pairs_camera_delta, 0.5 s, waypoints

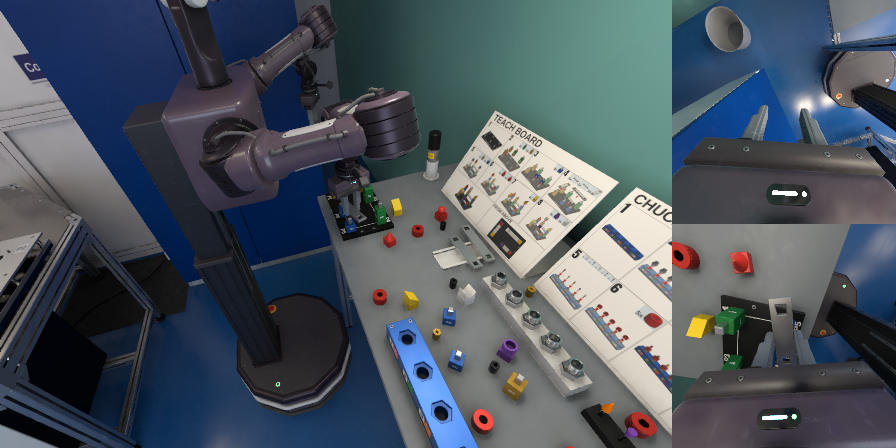R 47 -46 951, 11 74 66, -85 42 -33, 27. L -95 -450 1375, 10 74 66, -22 66 -71, 46. Base. Camera 707, -11 -74 -66

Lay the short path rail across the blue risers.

R: position x=-18 y=-24 z=+40 rotation rx=+1.8 ry=+12.0 rz=+11.1 grip=-27 | L: position x=+0 y=+0 z=+0 | base forward=+0 left=+0 turn_left=+0.0
